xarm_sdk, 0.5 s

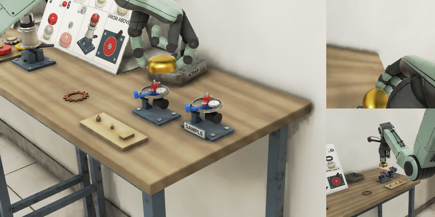R 570 -351 122, 0 0 -100, 56 -83 1, 54, tips 20 18 149, 31 91 150, 8 91 150, -13 51 70. Camera -194 -957 484, 70 56 -43, 61 -79 -5
arm.set_servo_cartesian([569.9, -350.5, 121.8, 179.7, -0.1, 34.2])
arm.set_gripper_position(397)
arm.move_thumb(19.8, 18.2, 148.6)
arm.move_index(30.9, 91.2, 149.7)
arm.move_middle(8.0, 91.0, 149.8)
arm.move_ring(-13.4, 50.6, 69.8)

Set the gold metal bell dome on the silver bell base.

arm.set_servo_cartesian([557.2, -337.0, 93.3, 180.1, 0.0, 34.2])
arm.set_gripper_position(283)
arm.move_thumb(19.7, 25.6, 147.5)
arm.move_index(30.3, 87.9, 149.1)
arm.move_middle(8.0, 87.0, 148.8)
arm.move_ring(-13.4, 50.7, 68.1)
